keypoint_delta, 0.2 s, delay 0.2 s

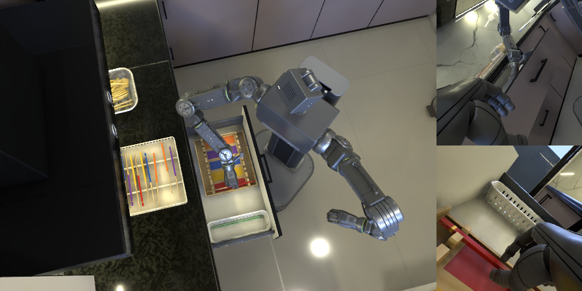R 62 1815 418, 8 98 -20, 21 -21 -96, 3, tips 21 25 105, 17 53 106, 4 29 64, -7 28 54, -17 30 50. L 494 1625 235, -31 94 15, 85 34 -40, 36, tips 13 -15 105, 18 -63 105, 3 -64 106, -10 -64 102, -23 -66 92. Base. Camera 1847, -1 94 33, 100 1 0

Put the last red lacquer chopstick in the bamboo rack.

R499490499501500495499502504t499502500i500500500m500500500r500500501l501500500 L500500500504502498497499502t500501499i500500500r500500500l500500500 B500500500
